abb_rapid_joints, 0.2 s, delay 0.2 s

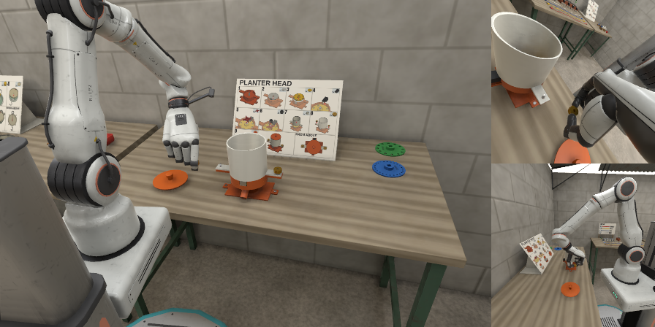R joints 9 13 119 -45 98 130, 382 -130 97, 0 2 -100, -95 -31 -1, 8, tips 24 45 154, 25 84 156, 9 64 89, -14 61 79, -31 59 72. Torso joints 524. Base. Camera -460 -455 627, 84 15 -52, 13 -99 -7
MoveAbsJ [9.5,13.2,119.4,-45.2,97.6,129.6], vmax, fine, tool0;
g_MoveTo 7.6;
Set_thumb [24.0,45.2,153.8];
Set_index [25.4,84.3,155.8];
Set_middle [9.2,63.9,89.2];
Set_ring [-14.0,61.5,79.5];
Set_little [-30.9,59.2,72.2];
Set_torso [523.5];
Set_base [0.0,0.0,0.0];

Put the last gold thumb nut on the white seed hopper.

MoveAbsJ [19.6,20.1,108.1,-47.3,104.6,127.4], vmax, fine, tool0;
g_MoveTo 0.0;
Set_thumb [26.4,62.6,146.6];
Set_index [28.4,68.6,147.7];
Set_middle [9.3,63.9,89.1];
Set_ring [-14.3,61.2,79.5];
Set_little [-30.2,59.0,72.7];
Set_base [0.1,-0.1,0.0];
